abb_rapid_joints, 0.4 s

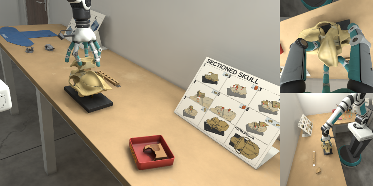R joints -14 25 104 -11 53 6, 570 89 1069, 1 -16 -99, 97 26 -3, 71, tips 0 -42 146, 89 -29 145, 25 35 146, -27 36 147, -89 -29 145. Torso joints 775. Base. Camera -46 -749 1461, 69 56 -46, 67 -74 11
MoveAbsJ [-14.0,25.2,104.4,-11.0,52.8,5.8], vmax, fine, tool0;
g_MoveTo 71.0;
Set_thumb [0.0,-41.6,146.4];
Set_index [89.2,-28.7,145.3];
Set_middle [25.5,35.5,146.4];
Set_ring [-27.0,36.2,146.8];
Set_little [-89.3,-29.3,144.8];
Set_torso [775.1];
Set_base [0.0,0.0,0.0];

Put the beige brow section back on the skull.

MoveAbsJ [-13.9,26.4,105.7,-11.7,49.5,6.0], vmax, fine, tool0;
g_MoveTo 56.0;
Set_thumb [0.0,-33.9,144.3];
Set_index [89.1,-28.6,145.3];
Set_middle [18.2,30.9,144.5];
Set_ring [-17.2,28.2,143.8];
Set_little [-89.7,-29.4,144.8];
